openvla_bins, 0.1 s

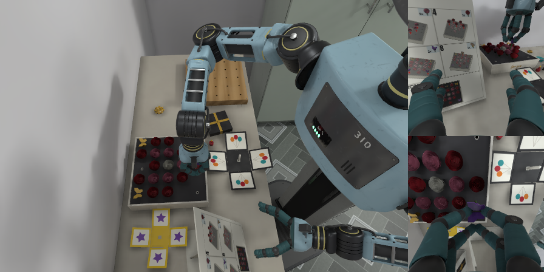R -28 100 796, 1 58 81, 100 -5 2, 9, tips 19 -12 130, 19 13 131, -19 5 130, -19 -6 130. L 166 269 723, -94 -2 33, 20 -83 52, 112, tips 19 66 131, 19 -66 131, -19 -66 131, -19 66 131. Base. Camera 1642, -1 -53 -85

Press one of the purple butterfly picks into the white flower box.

129 140 126 128 128 128 0 128 128 128 128 128 128 128 128 128 128 128 128 128 128 128 128 128 128 255 128 128 128 128 128 128 128 128 128 128 128 128 128 128 128
